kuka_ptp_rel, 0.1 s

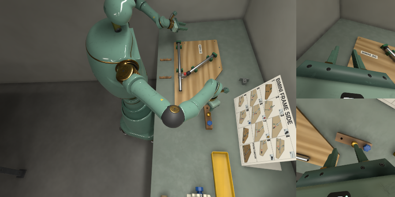R joints 111 66 -122 105 113 -78 -137, 455 -370 94, 7 5 -100, 27 -96 -2, 52. L joints 79 70 -101 124 18 -66 -75, 536 321 131, 89 5 -45, -1 -99 -13, 41. Torso joints 366. Base. Camera 133 -798 1026, -1 53 -85, 97 -20 -14

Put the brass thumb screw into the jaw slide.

R: PTP_REL {A1 -0.58, A2 -0.24, A3 0.05, A4 -1.95, A5 1.17, A6 -0.71, A7 -1.45}
L: PTP_REL {A1 0.00, A2 -0.03, A3 0.00, A4 0.02, A5 0.03, A6 -0.06, A7 0.00}
